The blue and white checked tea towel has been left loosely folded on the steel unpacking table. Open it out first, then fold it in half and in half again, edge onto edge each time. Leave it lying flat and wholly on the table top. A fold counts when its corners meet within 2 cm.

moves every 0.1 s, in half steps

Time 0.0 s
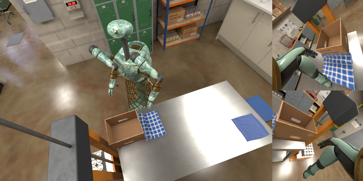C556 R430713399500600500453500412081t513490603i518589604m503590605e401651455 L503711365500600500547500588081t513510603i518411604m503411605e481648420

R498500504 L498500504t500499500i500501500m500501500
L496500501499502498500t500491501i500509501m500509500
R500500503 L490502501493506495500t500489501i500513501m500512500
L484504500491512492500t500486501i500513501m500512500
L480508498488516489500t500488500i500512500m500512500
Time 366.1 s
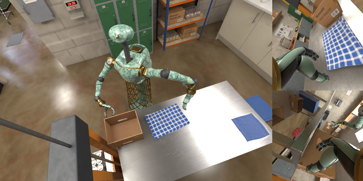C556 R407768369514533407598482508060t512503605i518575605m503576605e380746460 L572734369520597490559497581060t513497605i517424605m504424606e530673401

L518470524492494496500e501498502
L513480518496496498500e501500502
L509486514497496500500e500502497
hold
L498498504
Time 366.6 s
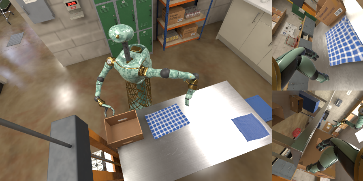C556 R407768369514533407598482508060t512503605i518575605m503576605e380746460 L575729372522597486555500584060t513497605i517424605m504424606e530673401

hold
hold
hold
hold
hold
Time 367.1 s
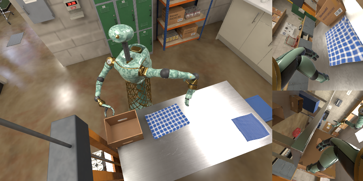C556 R407768369514533407598482508060t512503605i518575605m503576605e380746460 L575729372522597486555500583060t513497605i517424605m504424606e530673401

hold
hold
hold
hold
hold
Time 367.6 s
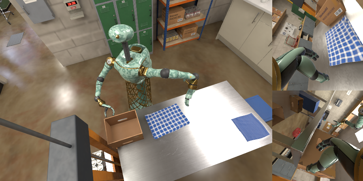C556 R407768369514533407598482508060t512503605i518575605m503576605e380746460 L575729372522597486555500583060t513497605i517424605m504424606e530673401

done
